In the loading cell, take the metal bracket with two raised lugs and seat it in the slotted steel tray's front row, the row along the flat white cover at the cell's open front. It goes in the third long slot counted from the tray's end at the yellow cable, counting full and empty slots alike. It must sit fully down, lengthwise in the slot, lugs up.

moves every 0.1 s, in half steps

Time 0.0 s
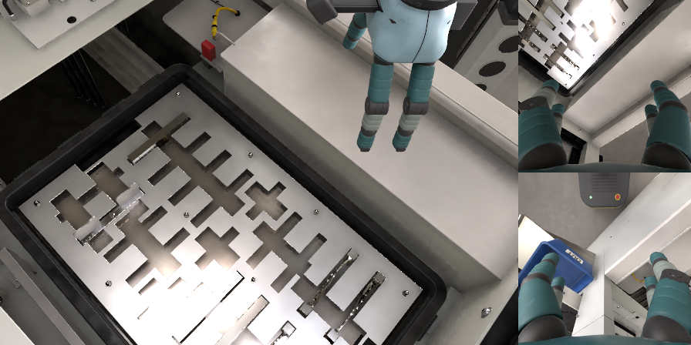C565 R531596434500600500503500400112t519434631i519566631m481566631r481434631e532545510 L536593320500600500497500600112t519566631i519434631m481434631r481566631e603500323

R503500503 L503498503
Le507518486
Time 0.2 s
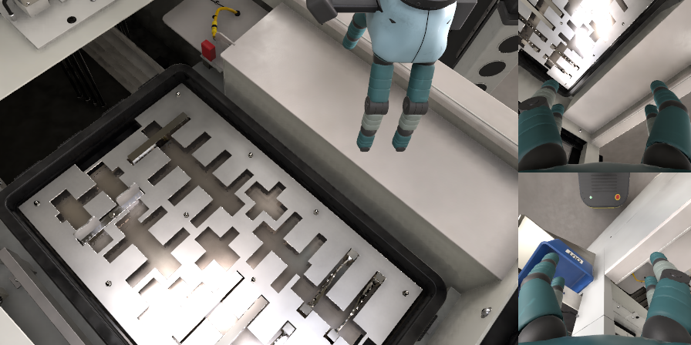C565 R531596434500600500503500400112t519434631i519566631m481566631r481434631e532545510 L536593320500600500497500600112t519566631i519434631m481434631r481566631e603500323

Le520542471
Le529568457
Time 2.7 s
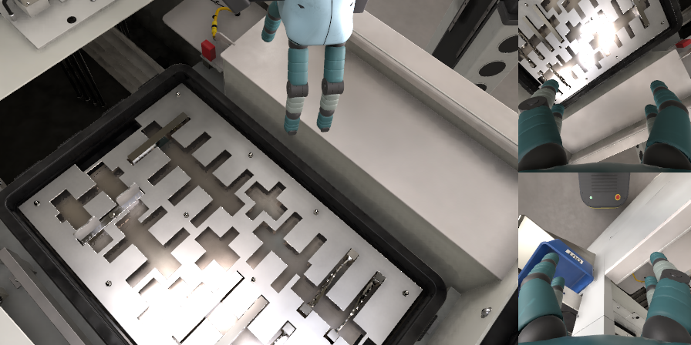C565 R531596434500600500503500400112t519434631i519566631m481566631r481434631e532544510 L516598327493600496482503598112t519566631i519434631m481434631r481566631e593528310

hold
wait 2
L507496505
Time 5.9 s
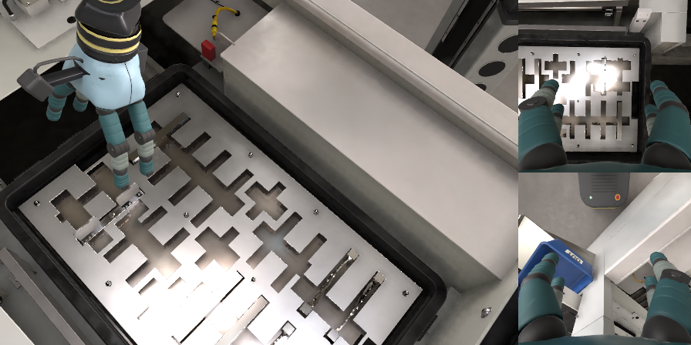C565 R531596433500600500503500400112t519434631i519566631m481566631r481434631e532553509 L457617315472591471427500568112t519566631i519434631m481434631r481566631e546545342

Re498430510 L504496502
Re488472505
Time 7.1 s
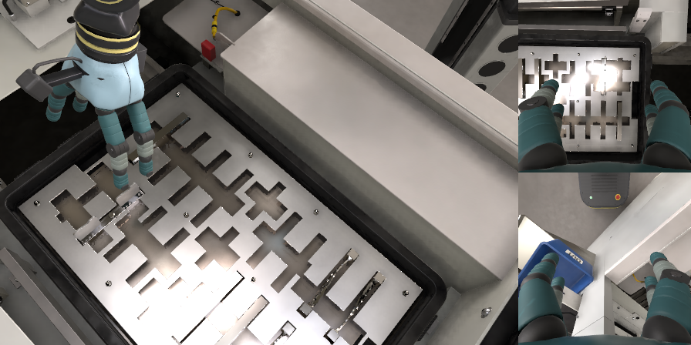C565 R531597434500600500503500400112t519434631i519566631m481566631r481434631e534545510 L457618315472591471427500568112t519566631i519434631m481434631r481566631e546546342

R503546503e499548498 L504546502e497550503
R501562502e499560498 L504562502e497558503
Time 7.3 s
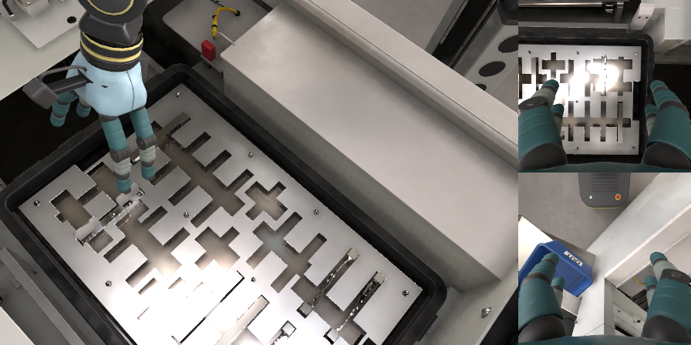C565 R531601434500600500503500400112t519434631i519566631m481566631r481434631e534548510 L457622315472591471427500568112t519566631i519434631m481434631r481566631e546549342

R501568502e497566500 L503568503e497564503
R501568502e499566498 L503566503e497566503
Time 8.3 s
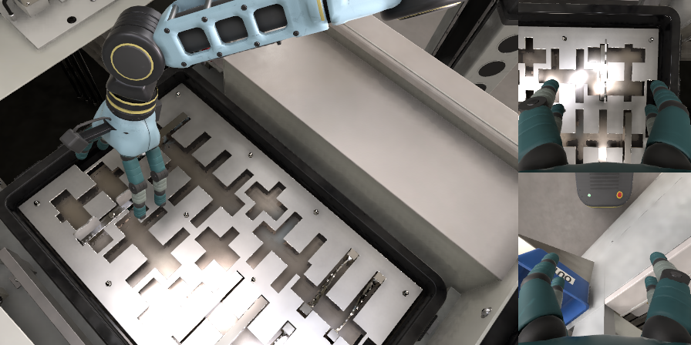C565 R531623434500600500503500400112t519434631i519566631m481566631r481434631e534572510 L457644315472591471427500568112t519566631i519434631m481434631r481566631e546572342

L504502502
R504502502
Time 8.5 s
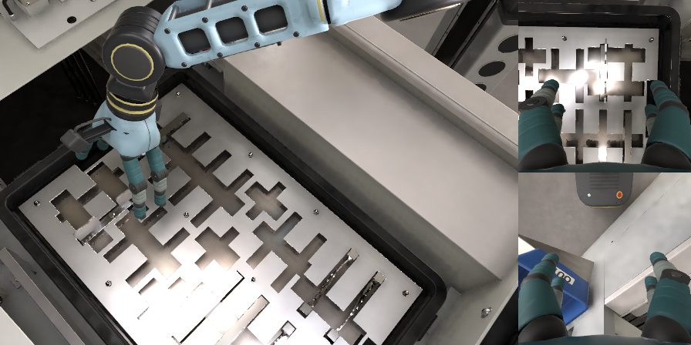C565 R531623434500600500503500400112t519434631i519566631m481566631r481434631e534572510 L457644315472591471427500568112t519566631i519434631m481434631r481566631e546573342

hold
hold
hold
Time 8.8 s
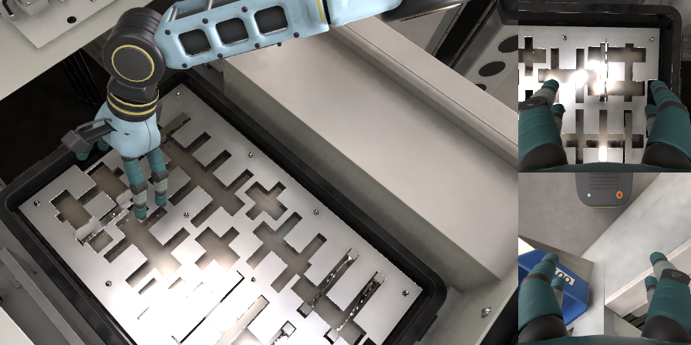C565 R531623434500600500503500400112t519434631i519566631m481566631r481434631e534572510 L457644315472591471427500568112t519566631i519434631m481434631r481566631e546573342

hold
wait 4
L503490503498500501500t500488500i500512500m500512500r500488500
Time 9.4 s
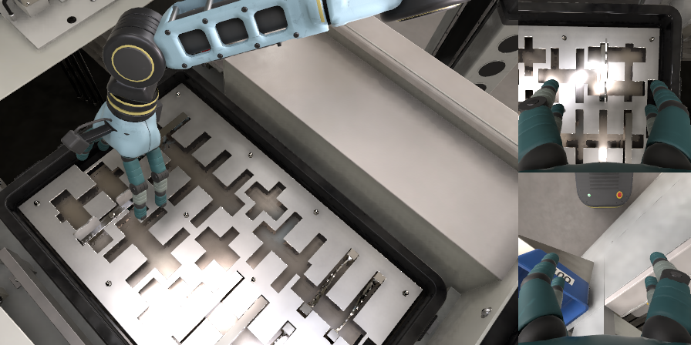C565 R531623434500600500503500400112t519434631i519566631m481566631r481434631e534572510 L457644315472591471427500568112t519566631i519434631m481434631r481566631e546573342

L503482503497500503500
L503480503t500489500i500511500m500511500r500489500e505500493
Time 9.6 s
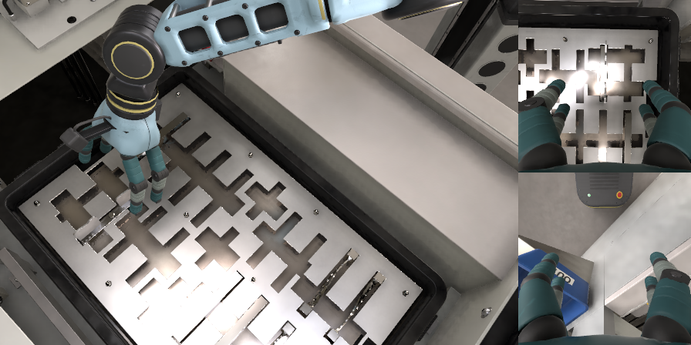C565 R531623434500600500503500400112t519434631i519566631m481566631r481434631e534572510 L457643315472591470427500568095t519555631i519444632m481444632r481556632e546572342

L501484502497502503500t500489499i500510499m500510499r500490499e502502496
L501488502t500489500i500511500m500511500r500489500
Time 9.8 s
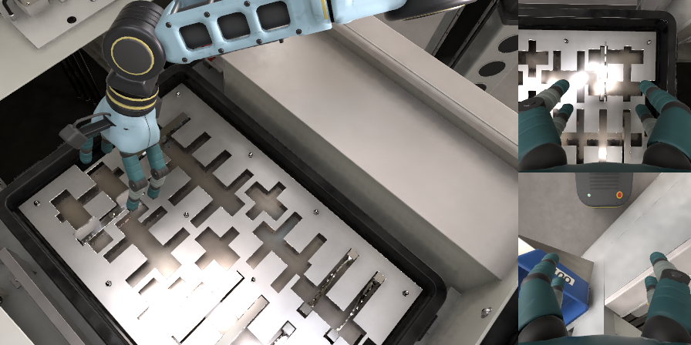C565 R531623434500600500503500400112t519434631i519566631m481566631r481434631e534572510 L457642315471591469427500569083t519549631i519449631m481449631r481551631e547572341

L501490502t500489500i500511500m500511500r500489500
Lt500488500i500512500m500512500r500488500
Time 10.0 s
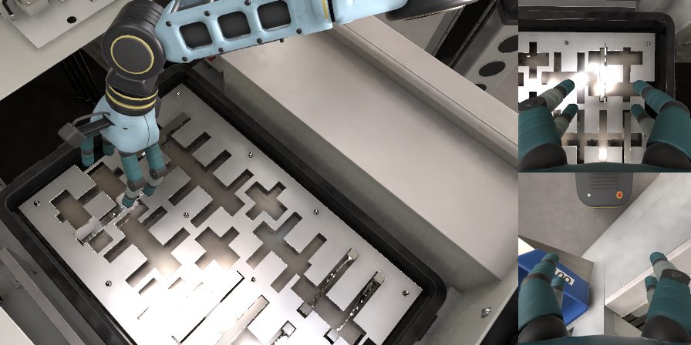C565 R531623434500600500503500400112t519434631i519566631m481566631r481434631e534572510 L456641315471591469428500569070t519542631i519456631m481456631r481544631e547572341

L503494503t500488500i500511500m500511500r500489500
Lt500488500i500511500m500511500r500489500
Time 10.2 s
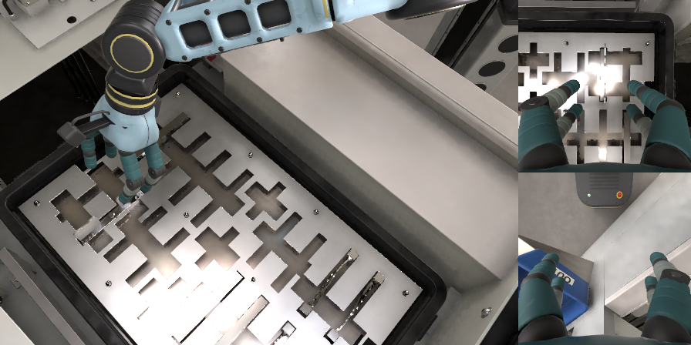C565 R531623434500600500503500400112t519434631i519566631m481566631r481434631e534572510 L456641315471590469428500569056t519534631i519462631m481462631r481538631e547571341

L503496503t500488500i500512500m500512500r500488500
Lt500488500i500512500m500512500r500488500
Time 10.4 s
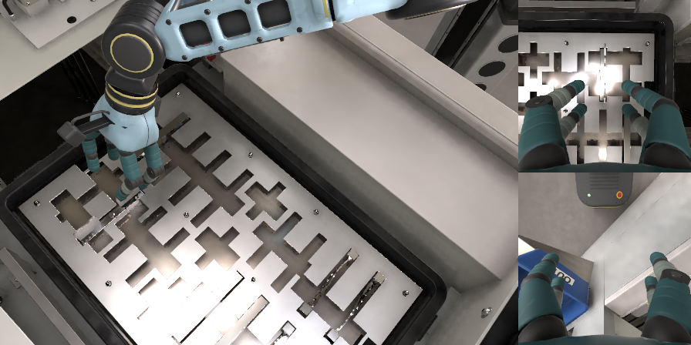C565 R531623434500600500503500400112t519434631i519566631m481566631r481434631e534572510 L456641315471590469428500569042t519527631i519469631m481469631r481531631e547571341

Lt500488500i500512500m500512500r500488500
Lt500495500i500513500m500513500r500487500
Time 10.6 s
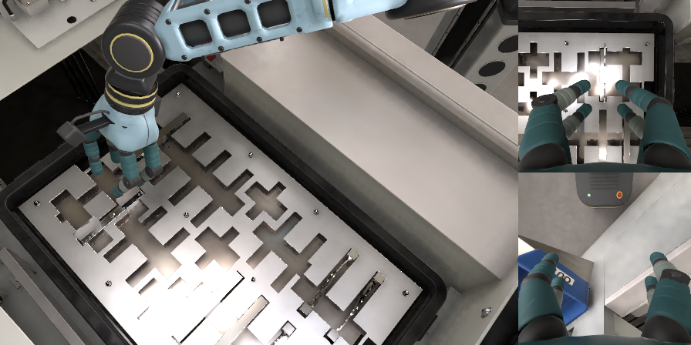C565 R531623434500600500503500400112t519434631i519566631m481566631r481434631e534572510 L456641315471590469428500569027t519520631i519476631m481476631r481524631e547571341

Lt500495500i500506500m500506500r500494500
Li500506500m500506500r500494500
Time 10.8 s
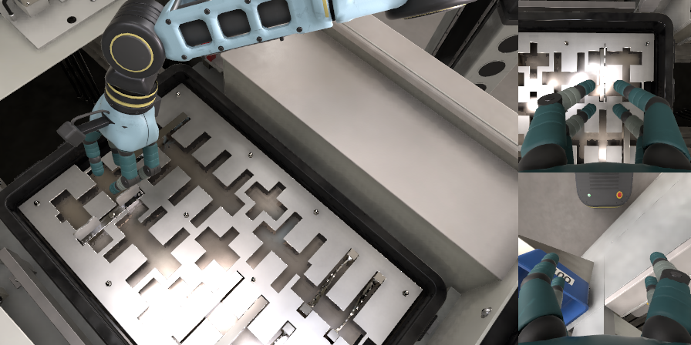C565 R531623434500600500503500400112t519434631i519566631m481566631r481434631e534572510 L456641315471590469428500569021t519518631i519481631m481481631r481519631e547571341

Lt500491497i500511496m500511496r500489496
Lt500499499i500502499m500502499r500498499
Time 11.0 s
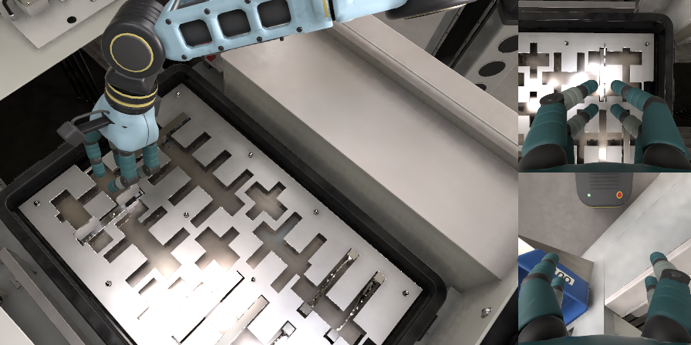C565 R531623434500600500503500400112t519434631i519566631m481566631r481434631e534572510 L456641315471590469428500569015t519515631i519484631m481484631r481516631e547571341

Lt500501500
Li500497501m500497501r500503501
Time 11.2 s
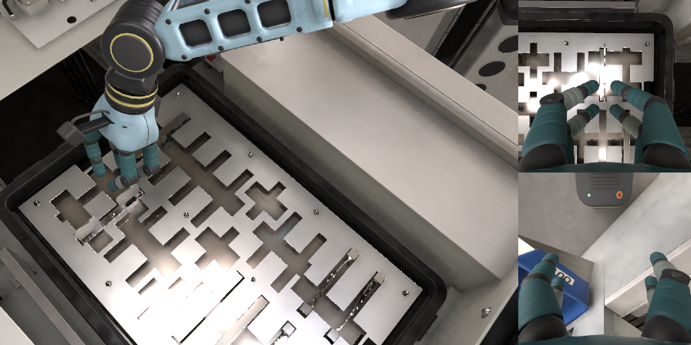C565 R531623434500600500503500400112t519434631i519566631m481566631r481434631e534572510 L456641315471590469428500569014t519515630i519485630m481485630r481515630e547571341

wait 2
R501498502 L501502502
Re502508499 L501510502e497518503
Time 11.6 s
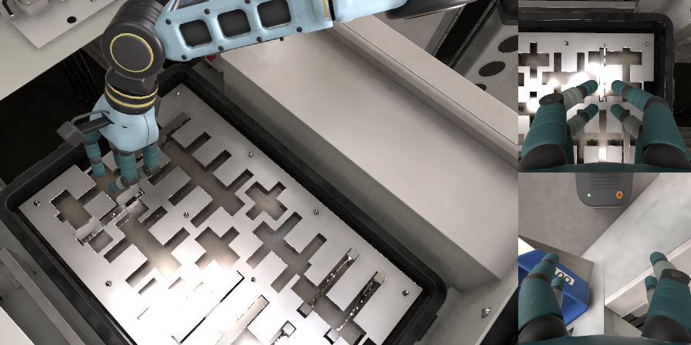C565 R531623434500600500503500400112t519434631i519566631m481566631r481434631e534572510 L456641315471590469428500569016t519516631i519484631m481484631r481516631e547571341

Re502514499 L503520503e497528503
R503498503e503522497 L504530502e498538501
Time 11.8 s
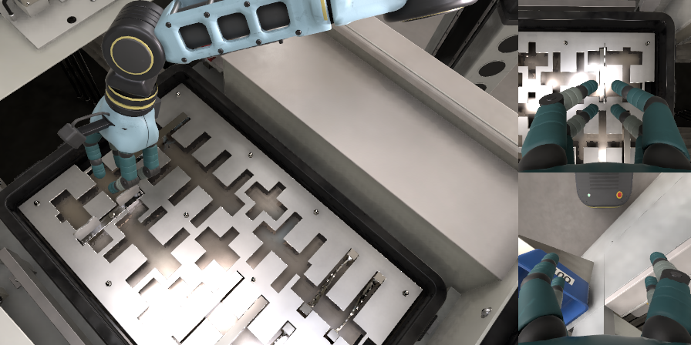C565 R531623434500600500503500400112t519434631i519566631m481566631r481434631e534573510 L456642315471590469428500569016t519516631i519484631m481484631r481516631e547573341

Re505526496 L504538502e498546501
R503498503e505530496 L504544502e497552503
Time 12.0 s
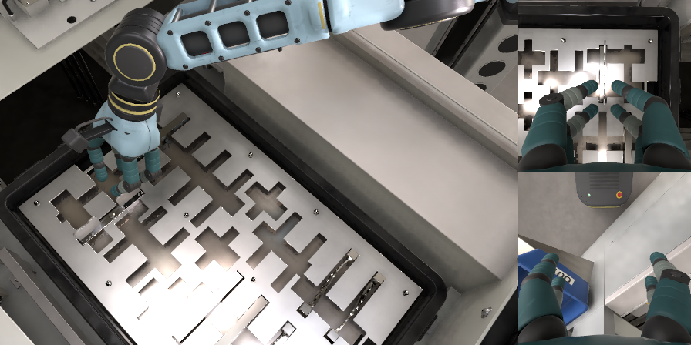C565 R531623434500600500503500400112t519434631i519566631m481566631r481434631e535575510 L456645315471590469428500569016t519516631i519484631m481484631r481516631e547576341

Re506530495 L503548503e497554503
Re506530495 L503546503e497554503
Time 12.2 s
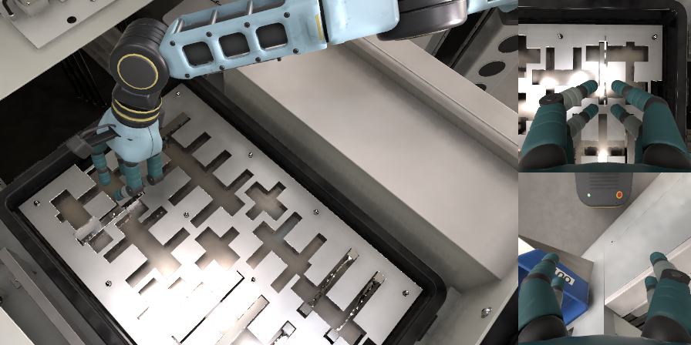C565 R531623434500600500503500400112t519434631i519566631m481566631r481434631e535577510 L456649315471590469428500569016t519516631i519484631m481484631r481516631e547580341

Re506528495 L503542503e497550503
R501500502e503524495 L503536503e497542503
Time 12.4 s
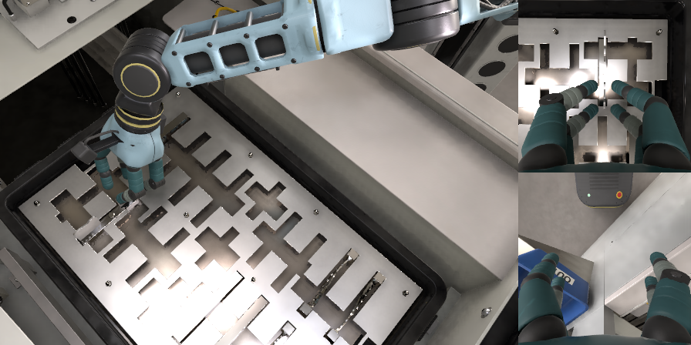C565 R531623434500600500503500400112t519434631i519566631m481566631r481434631e536579509 L456653315471590469428500569016t519516631i519484631m481484631r481516631e547584341

R503502503e503520495 L504526502e497532503
Le497522503
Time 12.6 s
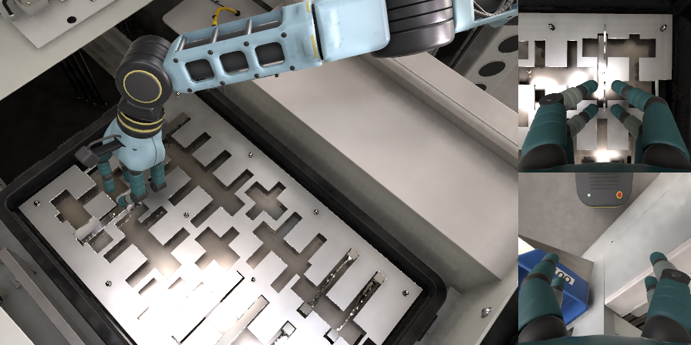C565 R531623434500600500503500400112t519434631i519566631m481566631r481434631e536581509 L456656315471590469428500569016t519516631i519484631m481484631r481516631e547586341

hold
L503500503
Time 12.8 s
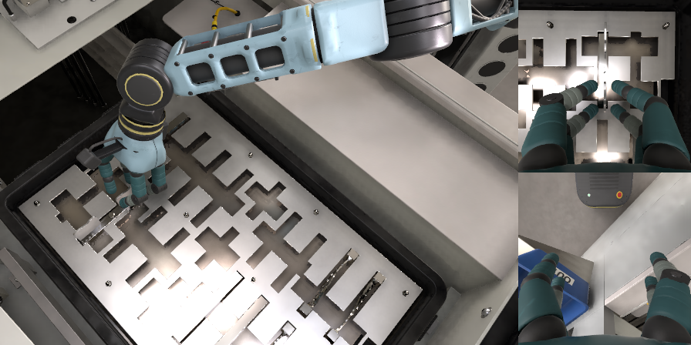C565 R531623434500600500503500400112t519434631i519566631m481566631r481434631e536582509 L456657315471590469428500569016t519516631i519484631m481484631r481516631e547587341

hold
hold
L503504503
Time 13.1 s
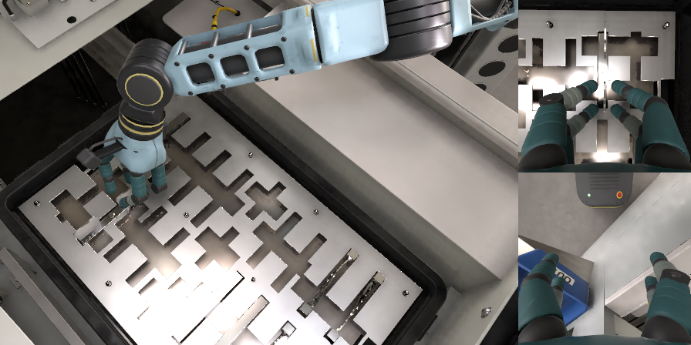C565 R531623434500600500503500400112t519434631i519566631m481566631r481434631e536582509 L456657315471590469428500569016t519516631i519484631m481484631r481516631e547588341

L504508502t500496500i500504500m500504500r500496500
L504508502
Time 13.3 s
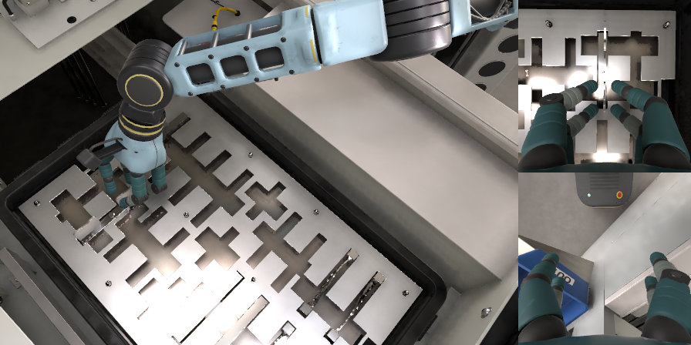C565 R531623434500600500503500400112t519434631i519566631m481566631r481434631e536582509 L456657315471590469428500569014t519515631i519484631m481484631r481516631e547588341

R501498502 Lt500496500
Lt500496500i500504500m500504500r500496500
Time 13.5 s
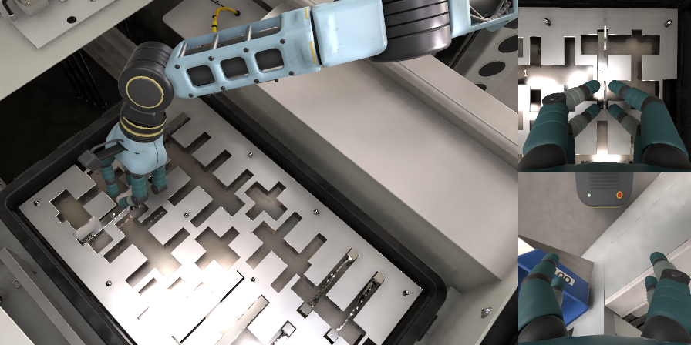C565 R531623434500600500503500400112t519434631i519566631m481566631r481434631e536582509 L456658315471590469428500569009t519512631i519487631m481487631r481513631e547588341

Lt500496500i500504500m500504500r500496500
Lt500496500
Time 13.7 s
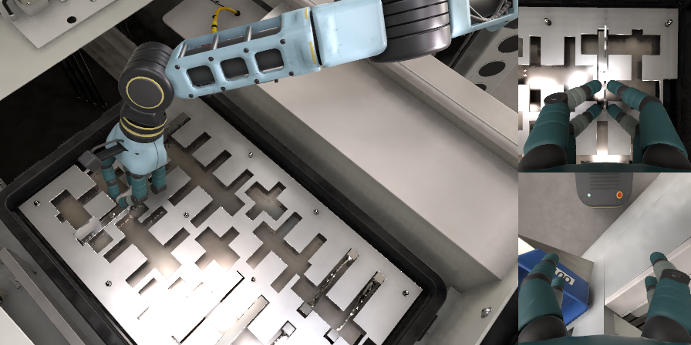C565 R531623434500600500503500400112t519434631i519566631m481566631r481434631e536582509 L456658315471590469428500569004t519510631i519489631m481489631r481511631e547588341

Lt500496500i500504500m500504500r500496500
Lt500496500i500504500m500504500r500496500
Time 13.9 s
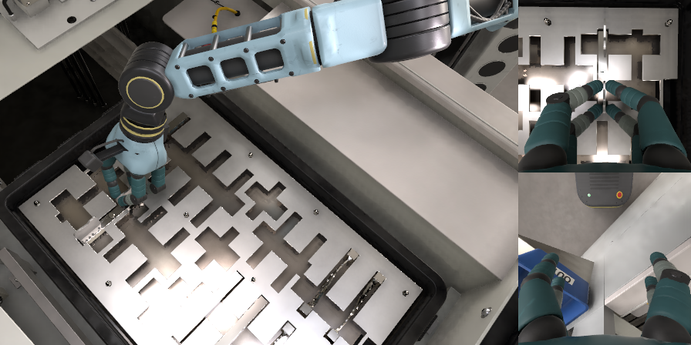C565 R531623434500600500503500400112t519434631i519566631m481566631r481434631e536582509 L456658315471590469428500569001t519508631i519491631m481491631r481509631e547588341

Lt500501500i500499500m500504500
Lt500495497i500508496m500508496r500493496
Lt500483490i500525485m500524485r500476485
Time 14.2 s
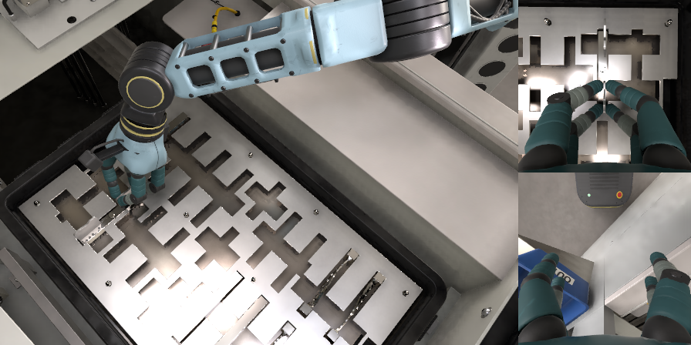C565 R531623434500600500503500400112t519434631i519566631m481566631r481434631e536582509 L456658315471590469428500569001t519508631i519491631m481492631r481508631e547588341

Lt500473482i500537471m500537471r500463471
Lt500472480i500539467m500539467r500461467
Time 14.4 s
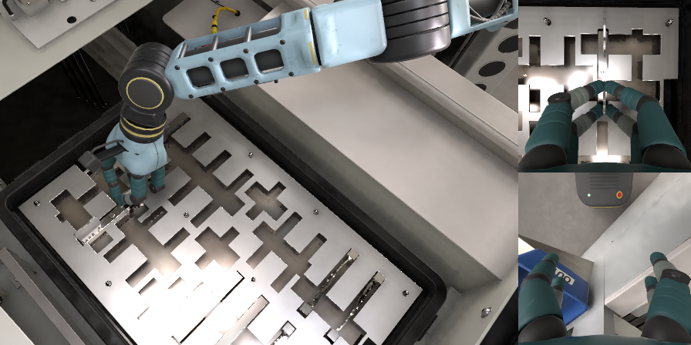C565 R531623434500600500503500400112t519434631i519566631m481566631r481434631e536582509 L456658315471591469428500569000t519506630i519493630m481493630r481507630e547588341

Lt500473482i500539468
Lr500462468
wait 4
L501496502
hold
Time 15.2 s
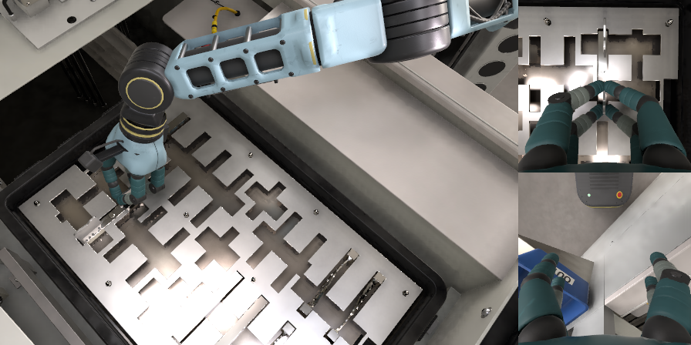C565 R531623434500600500503500400112t519434631i519566631m481566631r481434631e536582509 L456658315471591469428500569000t519505629i519493630m481494630r481506630e547588341

hold
hold
L503490503
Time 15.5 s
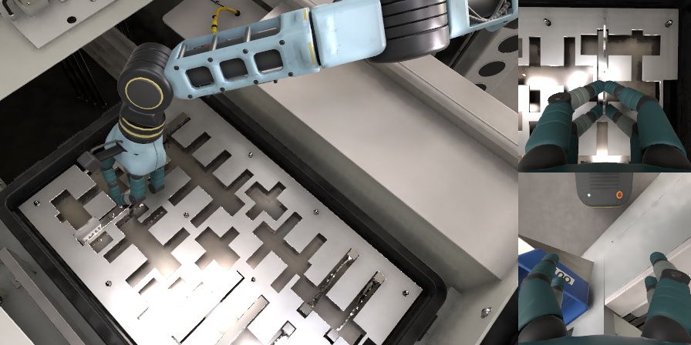C565 R531623434500600500503500400112t519434631i519566631m481566631r481434631e536582509 L456658315471591469428500569000t519505629i519493630m481494630r481506630e546588341

L501480504
L500468503
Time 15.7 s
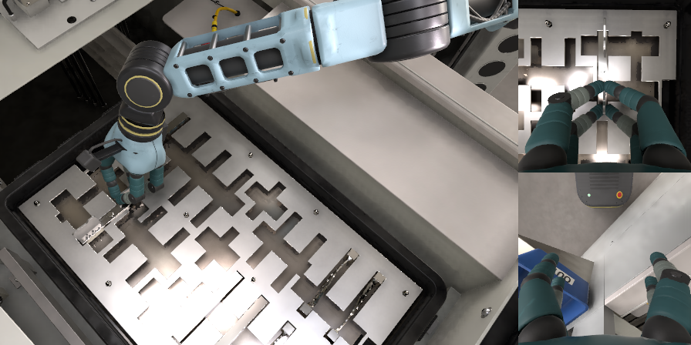C565 R531623434500600500503500400112t519434631i519566631m481566631r481434631e536582509 L456657315471591469428500569000t519505629i519493630m481494630r481506630e547588341

L504458505
L516450510
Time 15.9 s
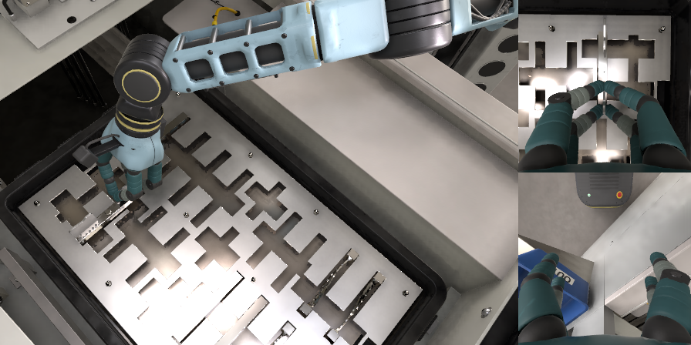C565 R531623434500600500503500400112t519434631i519566631m481566631r481434631e536582509 L456655315471591469428500569000t519505629i519493630m481494630r481506630e547587341

L535450517
L560456528e553450461
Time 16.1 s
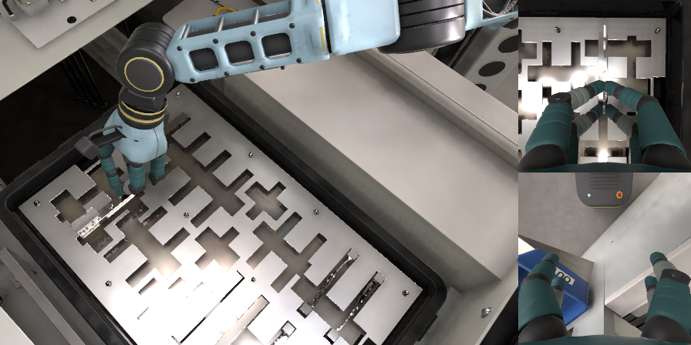C565 R531623434500600500503500400112t519434631i519566631m481566631r481434631e536582509 L458651316470590469428500569000t519505629i519493630m481494630r481506630e549583340

L583466540e570448449
L602478553e580448446
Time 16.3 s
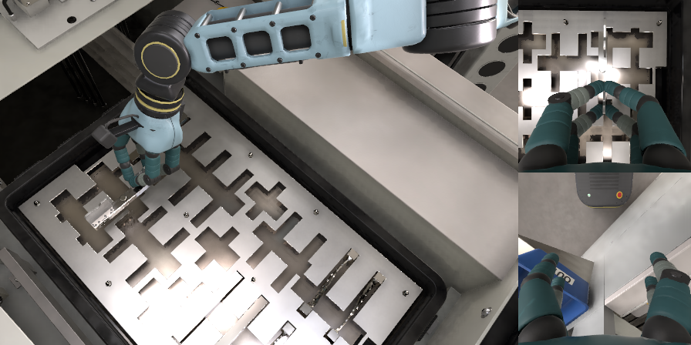C565 R531623434500600500503500400112t519434631i519566631m481566631r481434631e536582509 L465648319470590469428500569000t519505629i519493630m481494630r481506630e554579336

L614488558e582452452
L614498558
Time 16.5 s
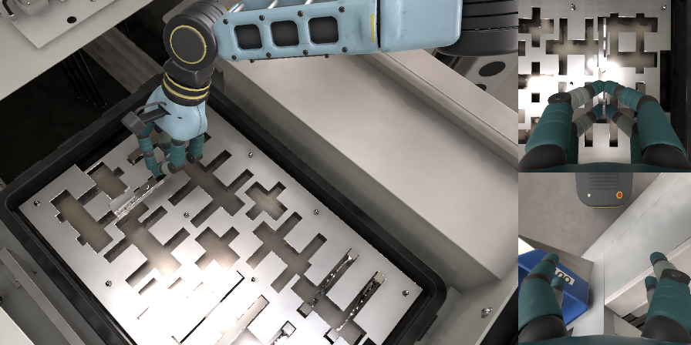C565 R531623434500600500503500400112t519434631i519566631m481566631r481434631e536582509 L474647324470590469428500569000t519505629i519493630m481494630r481506630e561574332

R503500503 L607508556
L592516548
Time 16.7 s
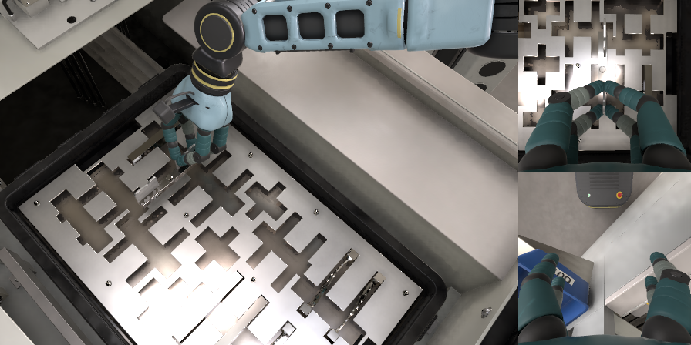C565 R531623434500600500503500400112t519434631i519566631m481566631r481434631e536582509 L482647328469590469428499569000t519505629i519493630m481494630r481506630e568572329

L575522539
L552524527
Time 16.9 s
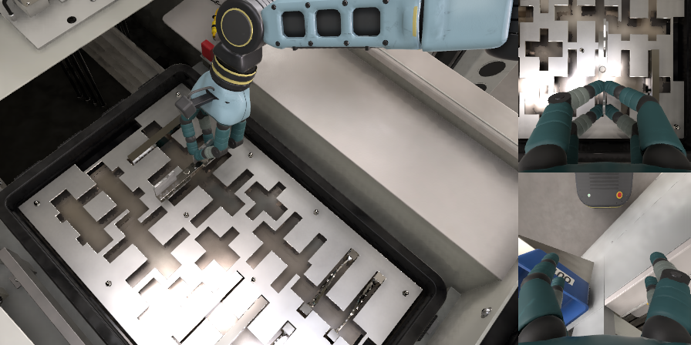C565 R531623434500600500503500400112t519434631i519566631m481566631r481434631e536582509 L487649331470590469428500569000t519505629i519493630m481494630r481506630e571570327

L533524517
L519516510
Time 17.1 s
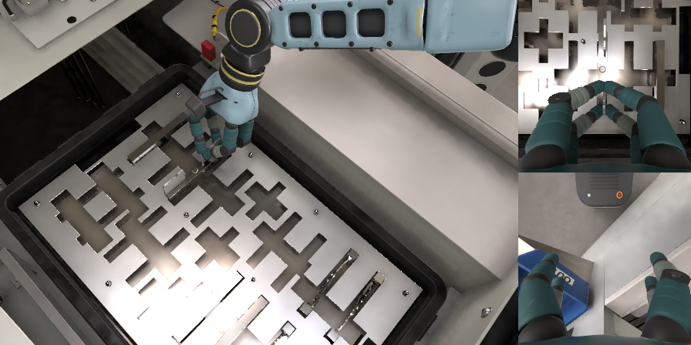C565 R531623434500600500503500400112t519434631i519566631m481566631r481434631e536582509 L489651332470590469428500569000t519505629i519493630m481494630r481506630e573570327

hold
L505502503
